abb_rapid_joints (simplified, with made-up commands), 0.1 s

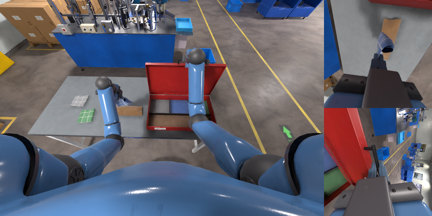R joints -6 37 100 -6 -85 -85, 747 -167 1233, 80 -3 -60, 60 -2 80, 10. L joints 12 21 106 5 -108 -102, 583 303 1045, 33 -2 -95, -94 3 -33, 3. Torso joints 759. Base. Head 0 58. Camera 100 1 1671, 53 0 -85, 0 -100 0
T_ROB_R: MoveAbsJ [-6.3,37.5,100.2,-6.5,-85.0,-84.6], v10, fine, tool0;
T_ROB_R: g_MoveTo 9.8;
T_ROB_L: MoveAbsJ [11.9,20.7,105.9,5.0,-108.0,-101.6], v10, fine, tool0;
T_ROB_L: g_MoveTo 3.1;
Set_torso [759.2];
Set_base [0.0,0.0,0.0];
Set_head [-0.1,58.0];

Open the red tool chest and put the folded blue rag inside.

T_ROB_R: MoveAbsJ [-6.1,37.7,99.5,-6.7,-84.2,-84.4], v30, fine, tool0;
T_ROB_R: g_MoveTo 6.4;
T_ROB_L: MoveAbsJ [11.8,20.6,106.0,4.9,-108.0,-101.6], v10, fine, tool0;
T_ROB_L: g_MoveTo 0.0;
Set_base [-0.1,-0.2,0.0];
